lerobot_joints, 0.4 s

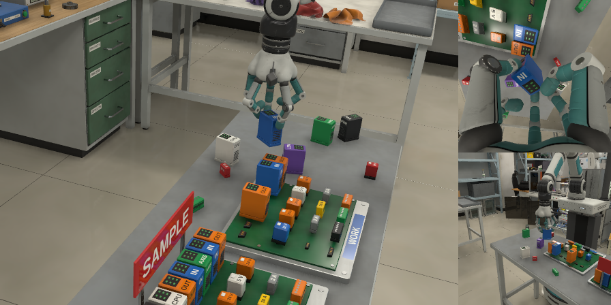R joints -15 29 103 0 48 55, 576 135 161, 0 0 -100, 75 -66 0, 41, tips 0 -49 147, 26 -9 109, 10 15 147, -11 16 147, -25 -8 108. Torso joints 712. Base. Camera 300 1332 685, 25 -85 -46, -94 -32 8
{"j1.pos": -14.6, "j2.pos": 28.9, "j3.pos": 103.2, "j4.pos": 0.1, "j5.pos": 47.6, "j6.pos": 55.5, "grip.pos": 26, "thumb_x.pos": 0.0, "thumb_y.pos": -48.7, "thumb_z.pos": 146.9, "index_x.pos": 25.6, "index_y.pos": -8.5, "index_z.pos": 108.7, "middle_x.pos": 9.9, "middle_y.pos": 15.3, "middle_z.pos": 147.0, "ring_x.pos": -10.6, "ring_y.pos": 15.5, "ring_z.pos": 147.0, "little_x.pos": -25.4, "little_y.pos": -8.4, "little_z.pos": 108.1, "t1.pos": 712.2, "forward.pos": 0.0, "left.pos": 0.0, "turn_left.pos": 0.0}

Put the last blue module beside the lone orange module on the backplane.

{"j1.pos": -24.5, "j2.pos": 30.4, "j3.pos": 100.5, "j4.pos": 0.3, "j5.pos": 49.1, "j6.pos": 40.1, "grip.pos": 16, "thumb_x.pos": 0.0, "thumb_y.pos": -42.3, "thumb_z.pos": 145.9, "index_x.pos": 25.7, "index_y.pos": -8.7, "index_z.pos": 108.9, "middle_x.pos": 8.4, "middle_y.pos": 11.5, "middle_z.pos": 145.6, "ring_x.pos": -9.1, "ring_y.pos": 11.6, "ring_z.pos": 145.2, "little_x.pos": -25.5, "little_y.pos": -7.9, "little_z.pos": 108.7, "t1.pos": 712.2, "forward.pos": 0.0, "left.pos": 0.0, "turn_left.pos": 0.0}
